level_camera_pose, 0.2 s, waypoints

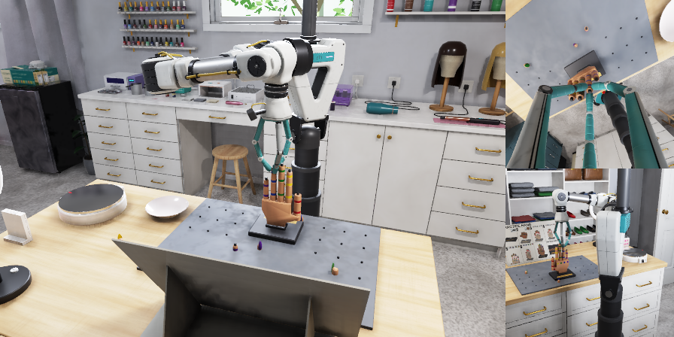R 55 401 928, -1 100 5, -18 -5 98, 10, tips 0 -11 199, 9 5 199, -11 6 199. Base. Camera 611, 0 40 92, 100 1 0
R514600482499600505482495598010t500500500i500500500m500500500 B500500500

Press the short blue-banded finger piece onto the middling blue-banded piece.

R514601482499600505482495598008t500516494i477487489m522488489
